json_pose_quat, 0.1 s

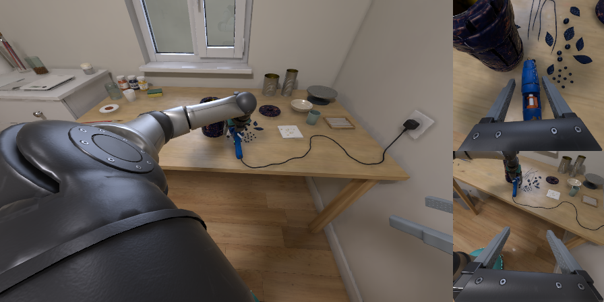R 365 -63 240, 29 74 -61, 94 -35 1, 80. L 455 461 60, 24 47 -85, 89 -46 -1, 58. Camera 64 61 483, 47 53 -70, 75 -66 0
{"right": {"position": [0.365, -0.063, 0.240], "rotation": [0.244, -0.737, -0.513, -0.366], "gripper": 0.080}, "left": {"position": [0.455, 0.461, 0.060], "rotation": [0.147, -0.822, -0.498, -0.233], "gripper": 0.058}}

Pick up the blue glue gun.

{"left": {"position": [0.456, 0.461, 0.058], "rotation": [0.146, -0.822, -0.497, -0.235]}}
